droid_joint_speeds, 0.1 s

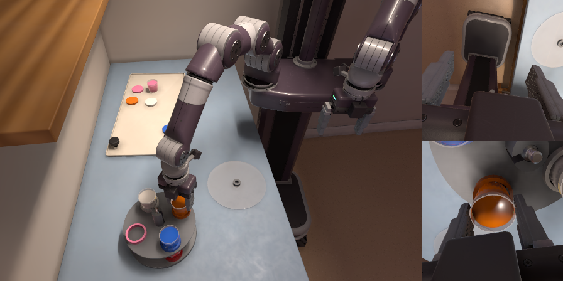R joints 33 49 15 75 0 41 -10, 464 -453 131, 0 0 -100, -39 -92 0, 53. L joints -34 -4 36 91 0 56 34, 350 -7 323, 0 0 -100, 0 -100 0, 94. Torso joints 772. Base. Camera 914 -360 853, -70 0 -72, 0 100 0

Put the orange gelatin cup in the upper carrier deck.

[0.00, 0.08, 0.02, -0.04, 0.00, -0.06, 0.00, 0.54, 0.00, 0.01, 0.00, -0.01, 0.00, 0.00, 0.00, 0.00, 0.000, 0.000, 0.000, 0.00]
